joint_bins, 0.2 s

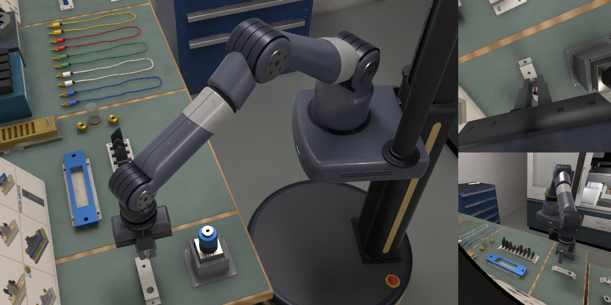R joints -38 63 47 0 69 -63, 546 382 68, 0 0 -100, -98 -20 0, 12. Torso joints 510. Base. Camera 413 985 1054, -4 -66 -75, -100 7 0

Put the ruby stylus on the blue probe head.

122 104 152 128 127 51 0 128 128 128 128
